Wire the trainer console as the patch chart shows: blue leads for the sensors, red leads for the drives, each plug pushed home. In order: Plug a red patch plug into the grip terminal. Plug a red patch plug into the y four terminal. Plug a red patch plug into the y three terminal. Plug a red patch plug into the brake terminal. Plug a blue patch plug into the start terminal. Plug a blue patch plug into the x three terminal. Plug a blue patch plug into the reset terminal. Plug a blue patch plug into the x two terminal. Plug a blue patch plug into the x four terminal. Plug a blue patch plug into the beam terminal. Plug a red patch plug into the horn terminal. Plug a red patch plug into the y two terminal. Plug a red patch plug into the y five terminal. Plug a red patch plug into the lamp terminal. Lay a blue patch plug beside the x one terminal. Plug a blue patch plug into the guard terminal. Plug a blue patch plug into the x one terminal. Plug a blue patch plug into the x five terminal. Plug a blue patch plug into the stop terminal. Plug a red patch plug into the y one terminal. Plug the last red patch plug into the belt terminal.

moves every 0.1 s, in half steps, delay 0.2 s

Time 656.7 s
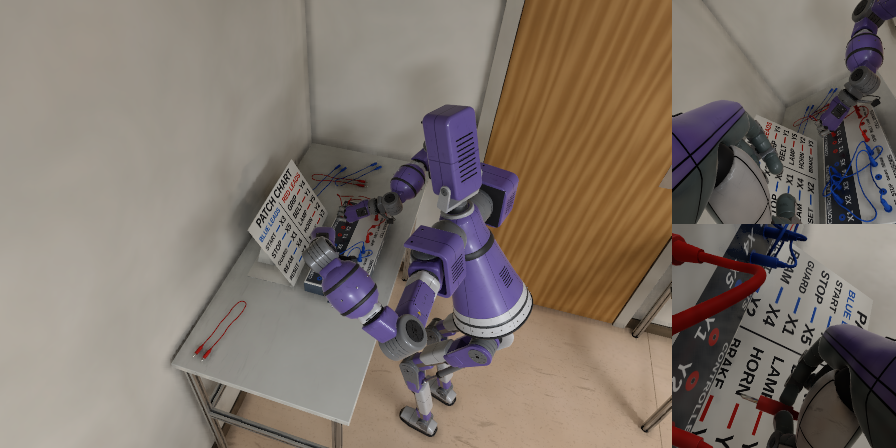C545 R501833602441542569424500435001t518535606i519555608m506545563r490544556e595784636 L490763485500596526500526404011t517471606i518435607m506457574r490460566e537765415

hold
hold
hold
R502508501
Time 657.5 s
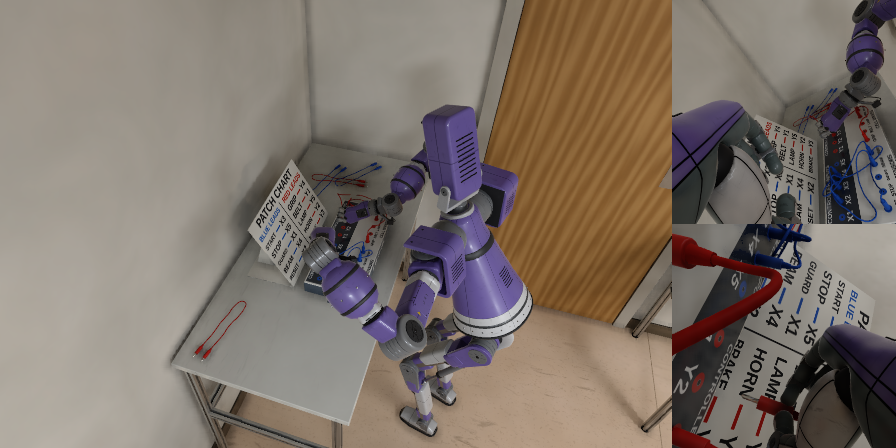C545 R501835602441542569424500435000t518535606i519556608m507544564r490543557e595786636 L490763485500596526500526404011t517471606i518435607m506457574r490460566e537765415

R503526499
R501516498
hold
hold
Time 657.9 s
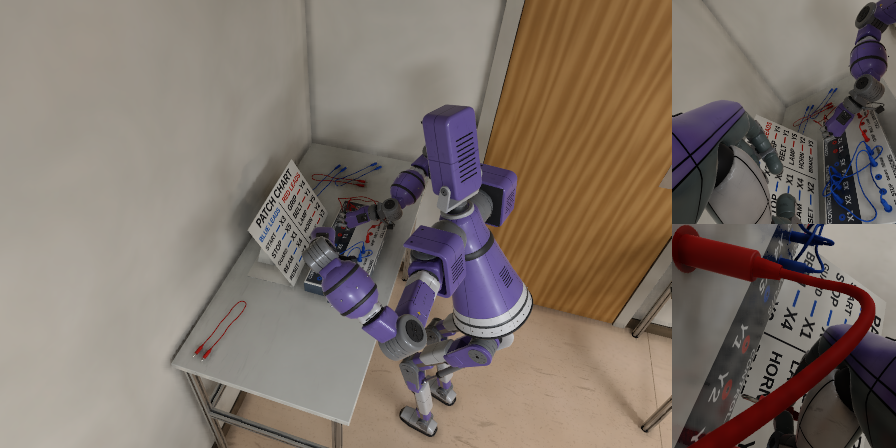C545 R502842603441542569424500435000t518535606i519555608m507544564r490543557e595790636 L490763485500596526500526404011t517471606i518435607m506457574r490460566e537765415

hold
R500502500
R499506502
R501512503
R502514501t501505498i501495498
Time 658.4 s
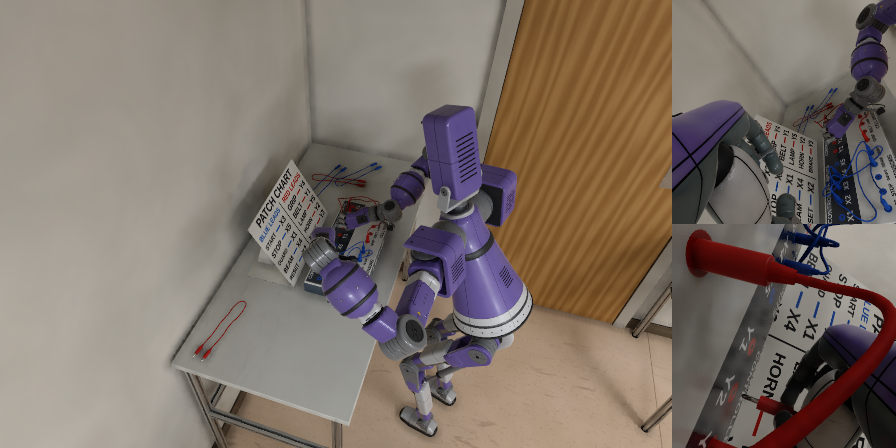C545 R502843603441542569424500435000t518535606i519555608m507544564r490543557e595791636 L490763485500596526500526404011t517471606i518435607m506457574r490460566e537765415

R503512499e496502499
R501508498m500501499
R501504498t500506497r500500499
R503504499
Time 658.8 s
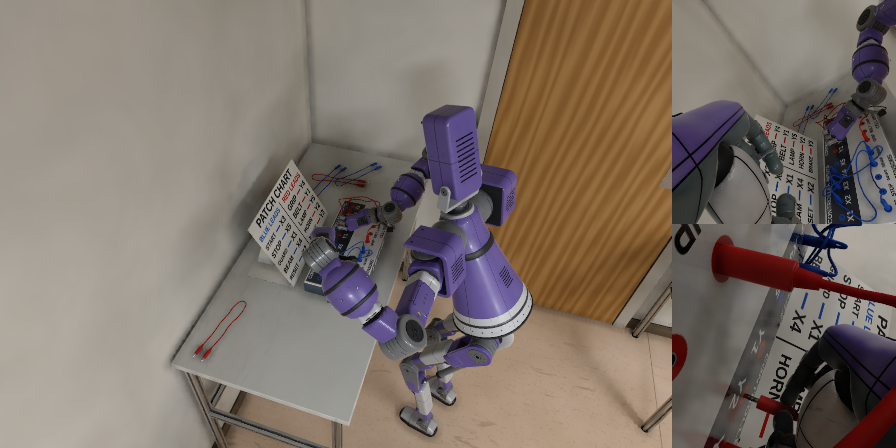C545 R502845603441542569424500435000t518535606i519555608m507544564r490543557e595792635 L490763485500596526500526404011t517471606i518435607m506457574r490460566e537765415

R503504499
hold
R500504500i501494496r500501500
Rt501507497i501493496
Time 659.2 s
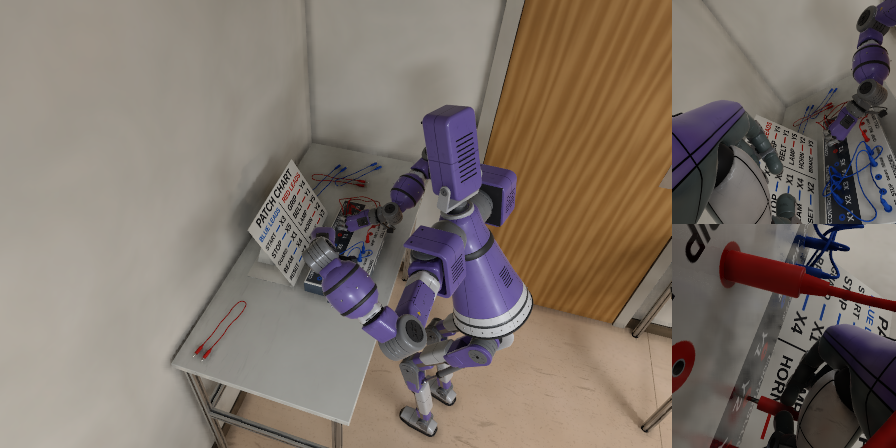C545 R502846602441542569424500435001t517535606i519556608m507545563r490543556e595793635 L490763485500596526500526404011t517471606i518435607m506457574r490460566e537765415

Rt501508496
Rt501509496i502492495
Ri502491495
R500506500t502513493i503488492
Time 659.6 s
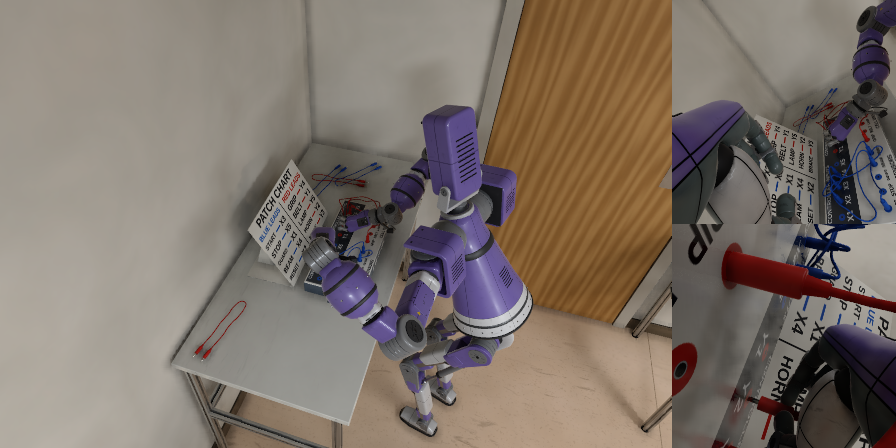C545 R502846602441542569424500435001t517535606i519556608m507545563r490544556e595793635 L490763485500596526500526404011t517471606i518435607m506457574r490460566e536765415

R500512500t502517490i503484489
R501518498
R501522498t503518490
R501526498
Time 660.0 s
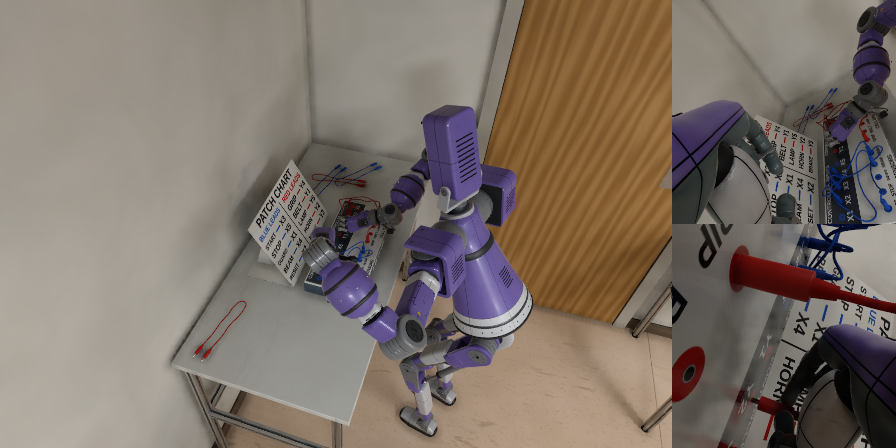C545 R502847602441542569424500435001t517535606i519556608m507545563r490544556e595794635 L490763485500596526500526404011t517471606i518435607m506457574r490460566e536765415

R503528499
R503524499
R503522499
hold
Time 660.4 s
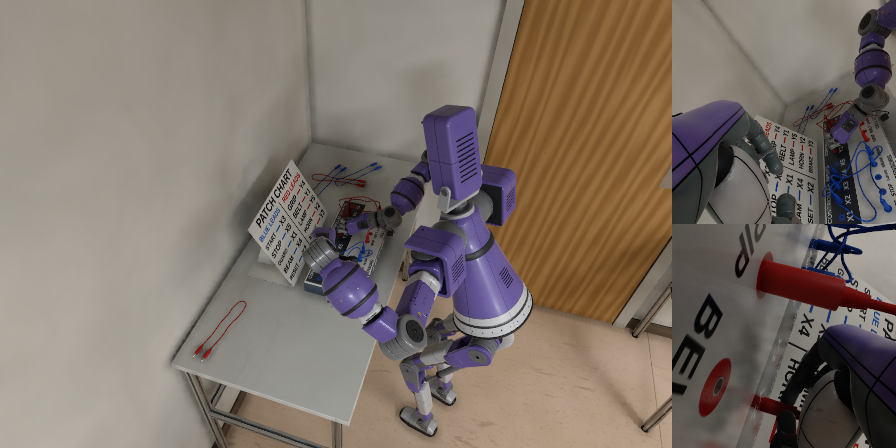C545 R502850602440541569424500435000t515536606i518556608m507545563r490544556e595796634 L491763485500596526500526404011t517471606i518435607m506457574r490460566e536765415

hold
R501506498t504514493i503486491
R501494496500500500500t502505498i501494497
R506486489t500499500i500501500
R510478484t500499500e497488501
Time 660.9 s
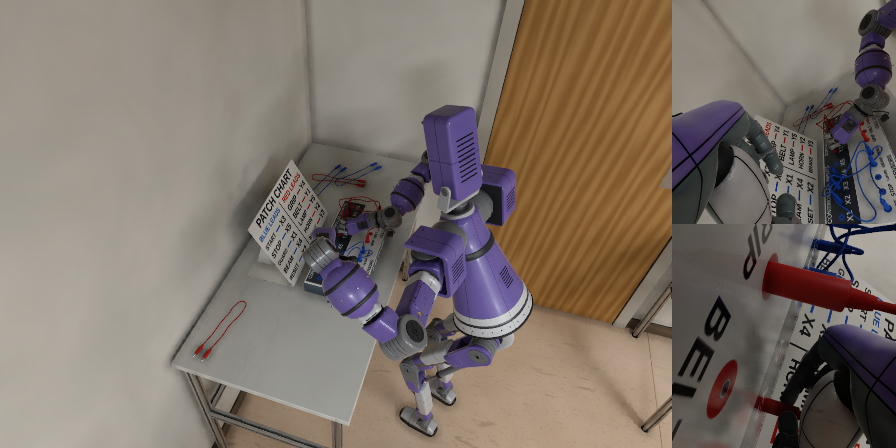C545 R502850602441541569424500435000t514536606i518556609m507545563r490544556e595796634 L491763485500596526500526404011t517471606i518435607m506457574r490460566e537765415

R515462482t499498500i500502499e500476506
R513448486t500500499m500500501r500499501e500470506
R508434494t501494501i499507499m500499505r500498505e503460510
R501424503t502490501i499511500m500498507r500497506e505448510
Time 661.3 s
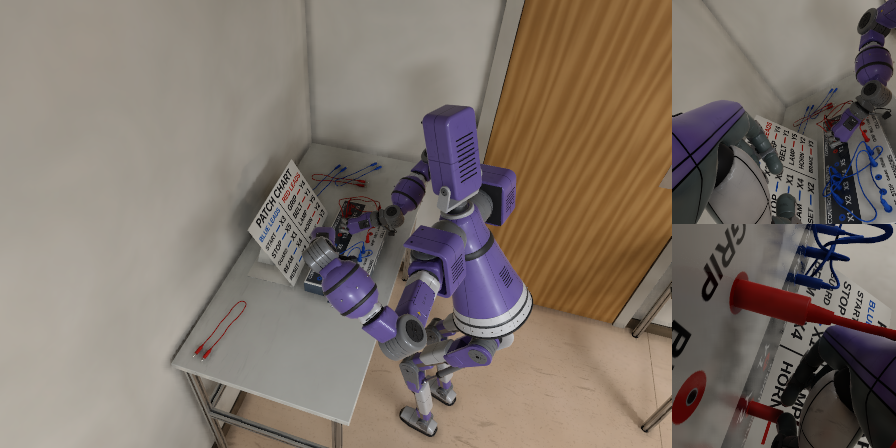C545 R504846599440541569424499435002t515534606i518557609m507545563r490544556e595794635 L491763485500596526500526404011t517471606i518435607m506457574r490460566e537765415

R506418525497508490500t501485501i498515500m500498508r500498507e513430513
R513414549492516480500t499485504i497516502m500500506r500499505e523412514
R529428569485524470500t498485511i498517510m500500504r500500504e538406513
R543444578479526461500t499486515i499513515
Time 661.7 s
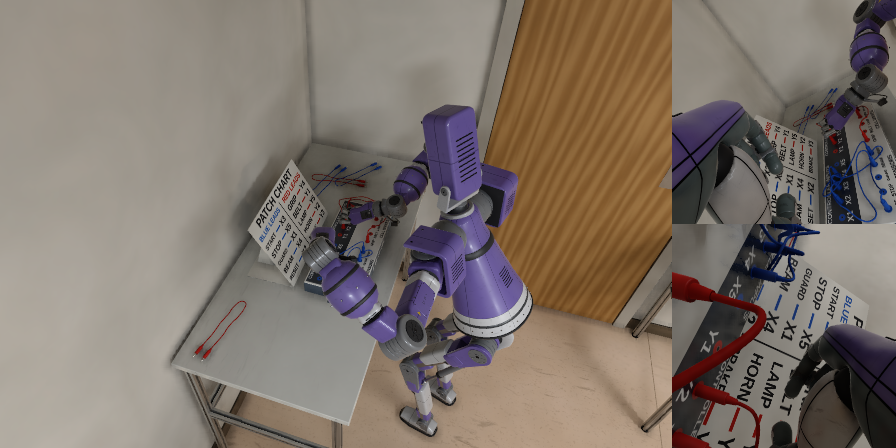C545 R505831601442543570423501436017t516524607i517569608m507543570r490540562e596783637 L490763485500596526500526404011t517471606i518435607m506457574r490460566e537765415

R558464577469522454500t500491511
R569482570459514452500t501495505i500503505m500500501
R578494552450502460500i500502501
R582498538445492469500
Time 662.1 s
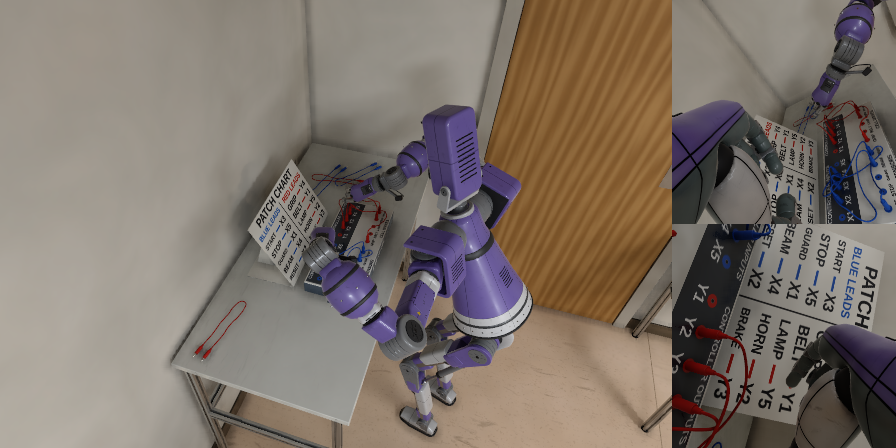C545 R515820616467564570416514448044t514506622i515587623m507543574r490540566e607766640 L490763485500596527500527404011t517471606i518435607m506457574r490460566e537765415

R576502524447484482500
R565506514454482493500
R545510505466484501500
R528510503478488503500
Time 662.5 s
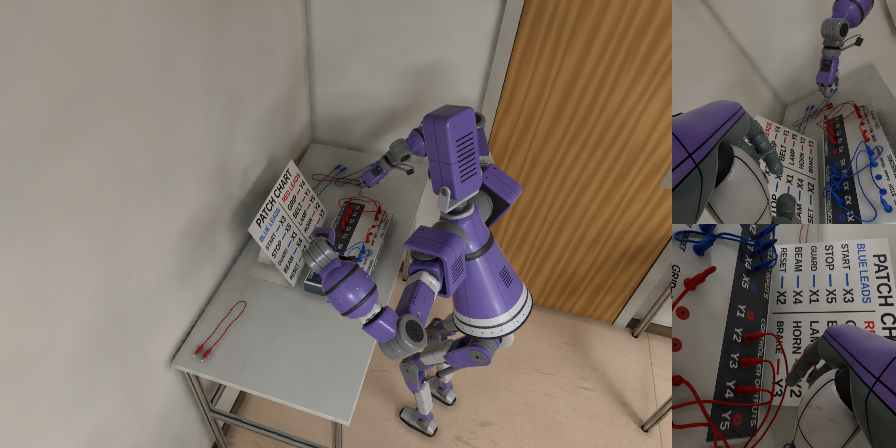C545 R531820623482589542421512440046t515505623i515589624m507543574r490540566e627763641 L490763485500596527500527404011t517471606i518435607m506457574r490460566e537765415

R514508503489494502500
hold
R501502498
hold
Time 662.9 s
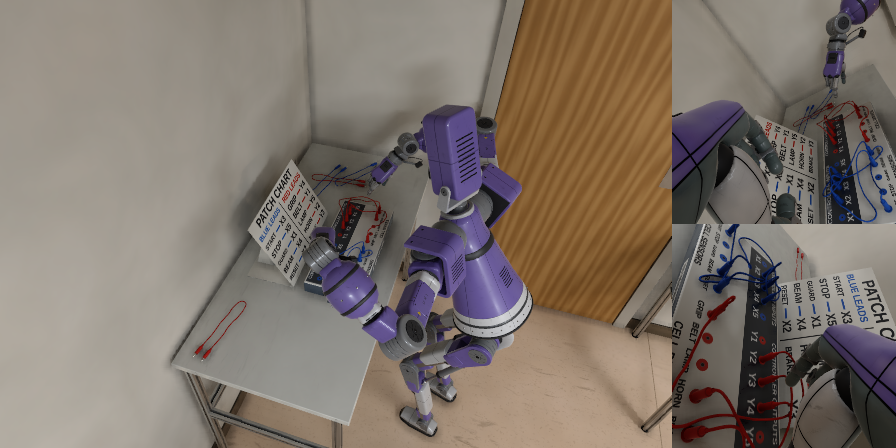C545 R537821623477594524427500432047t515504623i515589624m507543574r490540566e637768640 L490763485500596527500527404011t517471606i518435607m506457574r490460566e537765415

hold
B505496505
B513490513
B523483523
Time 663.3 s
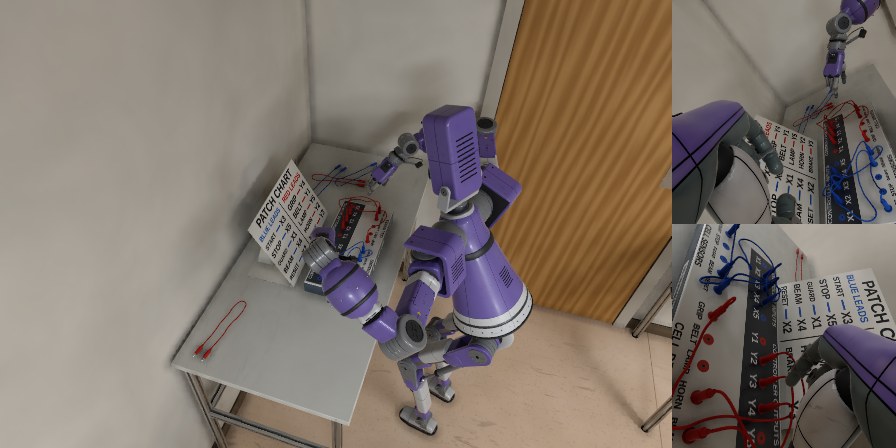C545 R537821623477595524427500432047t515504623i515589624m507543574r490540566e637768640 L490763485500596526500526404011t517471606i518435607m506457574r490460566e537765415

B531477531
B538472538
B544468543
B547467545
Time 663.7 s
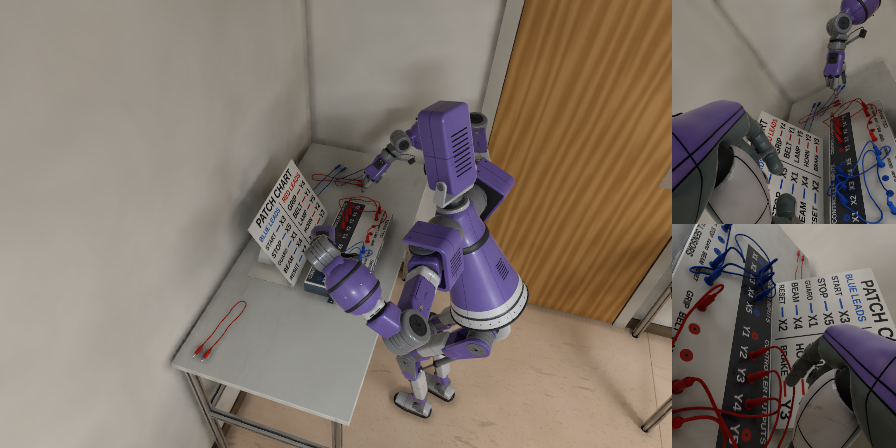C545 R529821628476594523431500428047t515504623i515589624m507543574r490540566e627768651 L490763487499596527505527404011t517471606i518435607m506457574r490460566e540765421

B547466546
B546467545
B543469543
B537473537
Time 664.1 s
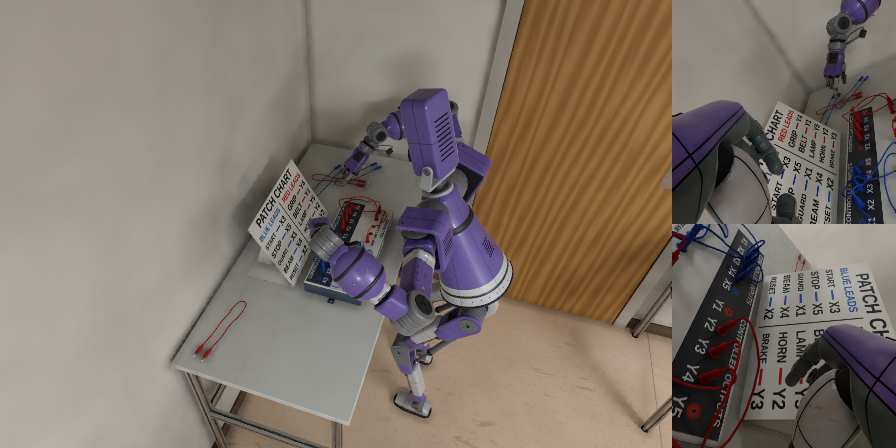C545 R508821639474595519440500420047t515504623i515589624m507543574r490540566e603768675 L487763495495596526517526405011t517471606i518435607m506457574r490460566e545765435

B529478530
B521485521
B512492512
hold
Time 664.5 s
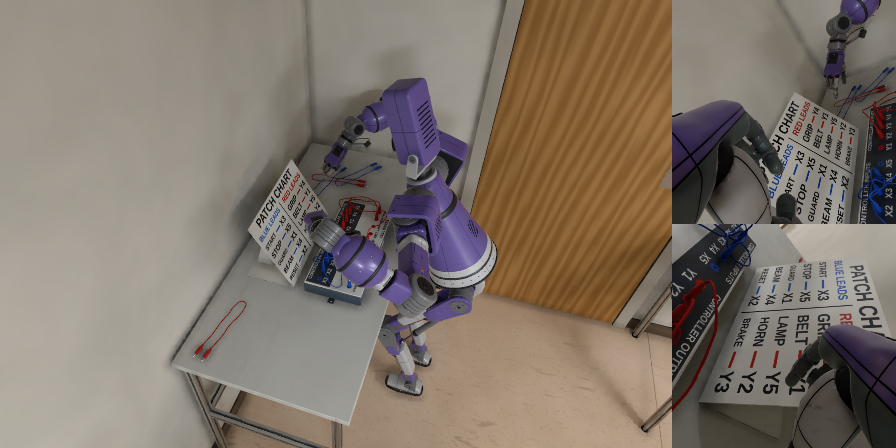C545 R489822647472595516449500414047t515504623i515589624m507543574r490540566e580768692 L484763502493596525527526407011t517471606i518435607m506457574r490460566e548765447

hold
hold
hold
hold
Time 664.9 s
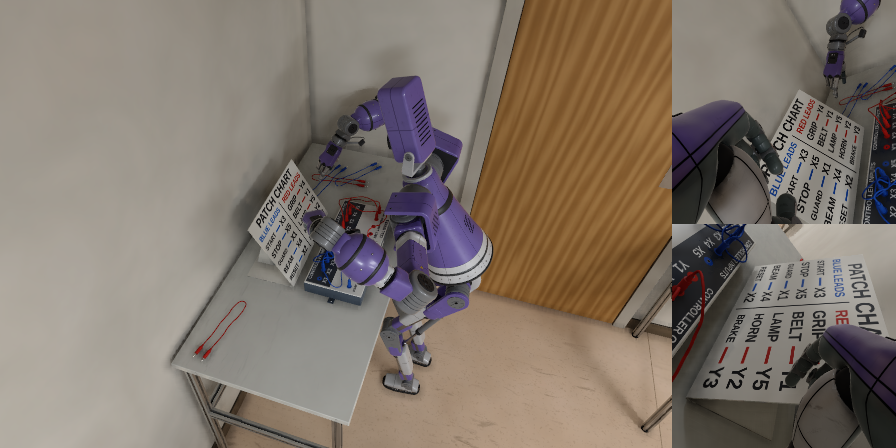C545 R486821647472595516451500413047t515504623i515589624m507543574r490540566e575768695 L483763502492596525529526408011t517471606i518435607m506457574r490460566e549765449

hold
hold
hold
R500496513501502496500
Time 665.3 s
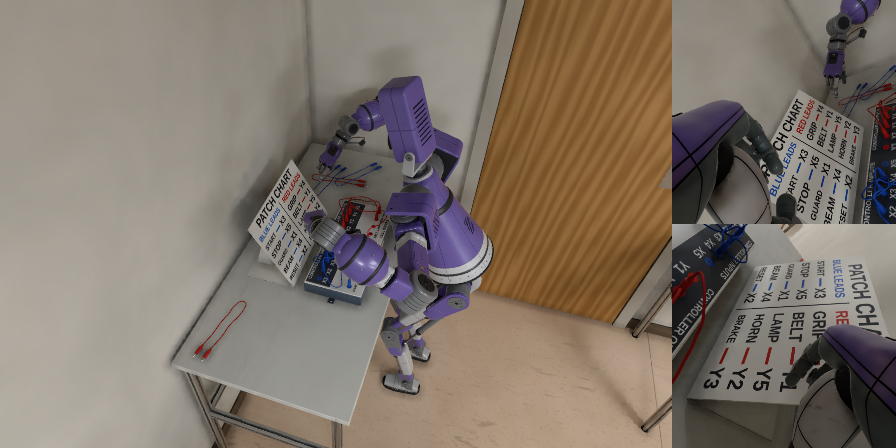C545 R486821647471595516451500413047t515504623i515589624m507543574r490540566e575768695 L483763502492596525529526408011t517471606i518435607m506457574r490460566e549765449

R498492531502504488500
R501490566501506471500
R510492594498508455500
R529494607490506444500
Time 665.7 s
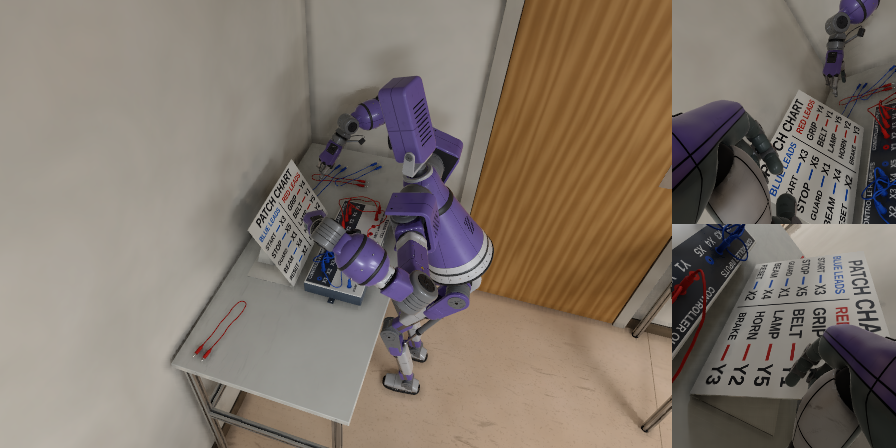C545 R486821650475595517450502414047t515504623i515589624m507543574r490540566e575768695 L483763502492596525529526408011t517471606i518435607m506457574r490460566e549765449

R546500602480504440500e472494495
R563508587469500443500e474504495
R572522569462498449500e482518498
R565556545462498462500e487534500
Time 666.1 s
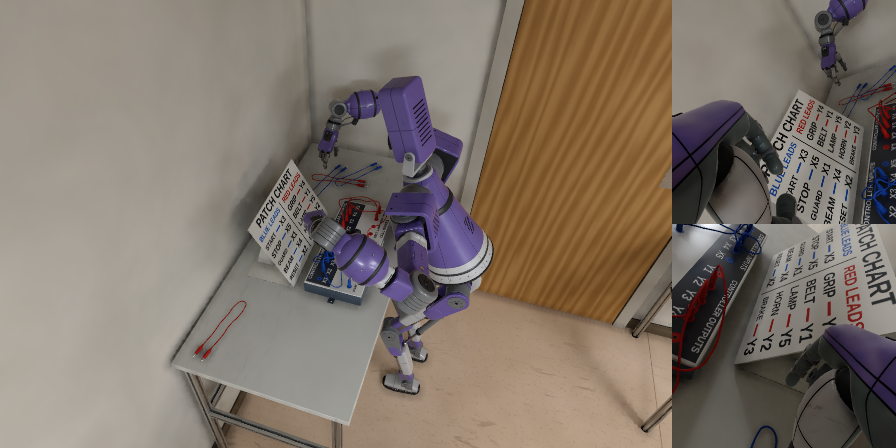C545 R493820669510599510450514415047t515504623i515589624m507543574r490540566e570767694 L483763502492596525529526408011t517471606i518435607m506457574r490460566e549765449

R549588529469500473500
R537610521479500482500
R529614514485500489500
R519602506489500494500
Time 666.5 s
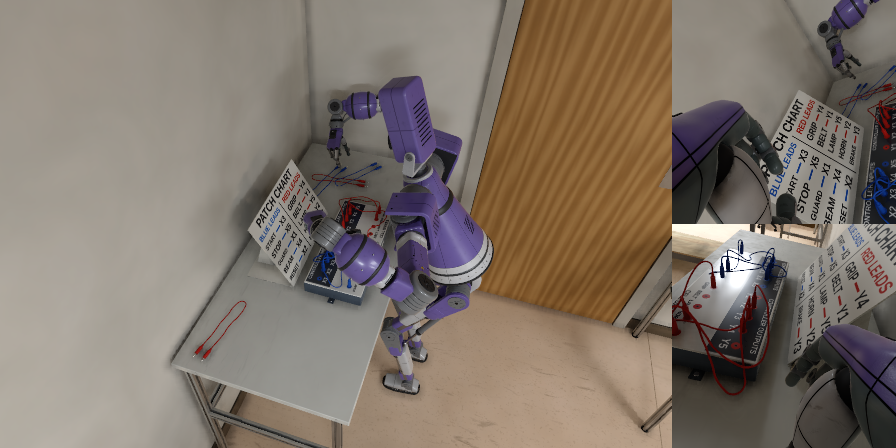C545 R506830679537592486453505412047t515504623i515589624m507543574r490540566e567773694 L484763502492596525529527408011t517471606i518435607m506457574r490460566e549765449

R510584501e479534493
R504558501
R502536501500500500500
R500518500
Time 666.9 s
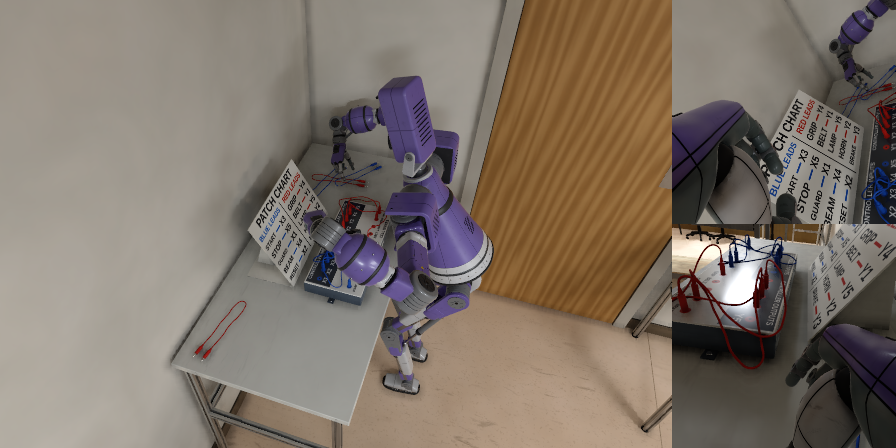C545 R511850681542588478453500412047t515504623i515589624m507543574r490540566e563783692 L483763502492596525529526408011t517471606i518435607m506457574r490460566e549765449

R500506500
hold
hold
R515500492500494500500
